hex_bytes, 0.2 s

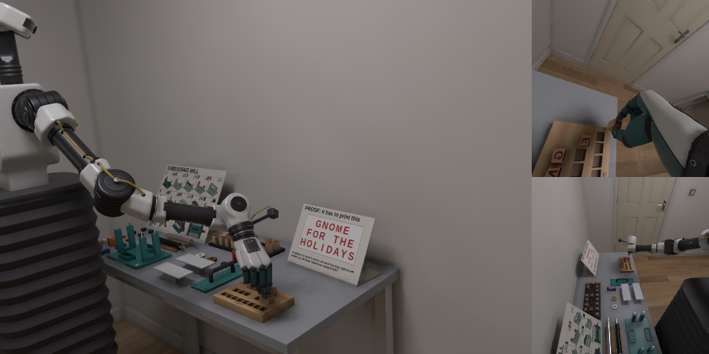R -51 512 1094, 0 100 0, 42 0 -91, 4, tips 15 34 124, 16 61 125, 7 45 63, -10 43 56, -22 42 51. Base. Camera 595, -2 20 98, 100 8 0

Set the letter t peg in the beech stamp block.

81672D75E7FB802755FFF800800800800800800800800800800800800800800800800800800
